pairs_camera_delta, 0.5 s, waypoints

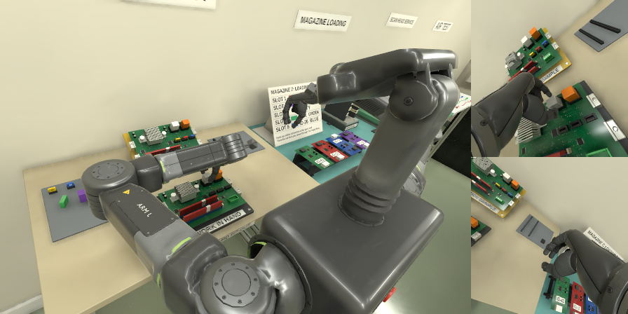R 198 -123 878, -16 79 59, -59 -55 59, 15, tips 15 32 125, 24 61 126, 6 62 125, -10 41 66, -22 39 59. L -99 62 850, -20 76 61, 60 59 -54, 17, tips 15 -25 124, 15 -69 126, 6 -44 71, -10 -41 63, -22 -40 57. Camera 638, 16 -79 -59

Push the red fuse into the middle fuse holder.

R: position x=+0 y=+0 z=+0 thumb thumb_x=+0 thumb_y=-1 thumb_z=+0 index index_x=+1 index_y=+0 index_z=+0 middle middle_x=+0 middle_y=+0 middle_z=+0 ring ring_x=+0 ring_y=+0 ring_z=+0 little little_x=+1 little_y=+0 little_z=+0 | L: position x=-69 y=-40 z=-33 thumb thumb_x=+0 thumb_y=+0 thumb_z=+0 index index_x=+0 index_y=+0 index_z=+0 middle middle_x=+0 middle_y=+0 middle_z=+4 ring ring_x=+0 ring_y=+1 ring_z=+3 little little_x=+0 little_y=+0 little_z=+2
